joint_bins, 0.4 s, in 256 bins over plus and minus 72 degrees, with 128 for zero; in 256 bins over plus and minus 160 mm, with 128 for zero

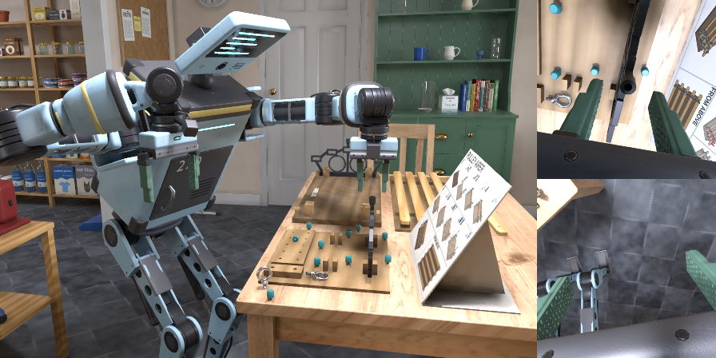R joints 137 76 -85 120 -76 106 -134, 402 -380 1007, 0 0 -100, 0 -100 0, 110. L joints 125 7 -83 54 89 -99 -19, 636 64 950, 0 0 -100, 91 41 0, 46. Torso joints 356. Base. Camera 1120 -1016 1250, -58 78 -23, 80 59 -2

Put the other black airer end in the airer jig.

128 128 128 128 128 128 128 255 128 128 128 128 128 128 128 106 128 128 128 128
